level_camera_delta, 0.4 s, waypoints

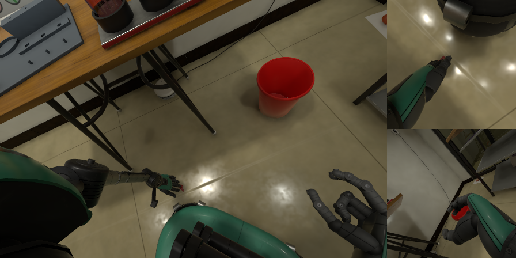R 165 386 27, -55 13 82, 83 0 56, 42, tips 14 19 124, 24 75 125, 6 75 125, -10 40 66, -21 39 60. L -387 880 54, -63 75 -20, -74 -66 -11, 28, tips 55 -104 74, 26 -140 101, 5 -153 101, -18 -145 97, -40 -123 86. Base. Head 27 39. Camera 961, -21 89 39, 97 23 0

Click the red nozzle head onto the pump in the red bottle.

R500500500t500500500i500500500m500500500r500500500l501500500 L509501502499500502499t500500500i500498496m498502502r500499499 B500500500
